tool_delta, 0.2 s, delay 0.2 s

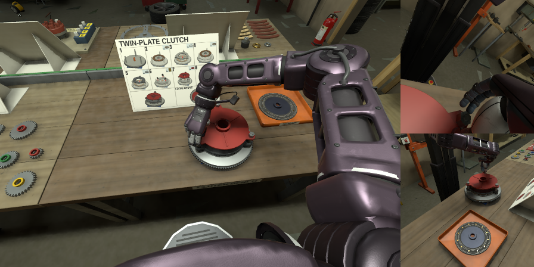R -1 456 297, 0 100 -1, -48 -1 -88, 28, tips 13 19 104, 20 60 105, 6 59 105, -8 34 56, -18 33 50. Base. Head -10 55. Camera 1431, 0 82 57, 100 0 0

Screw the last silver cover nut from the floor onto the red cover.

R500500500500500500485t500508500i500491500m500493500r500500500l500500500 B500500500
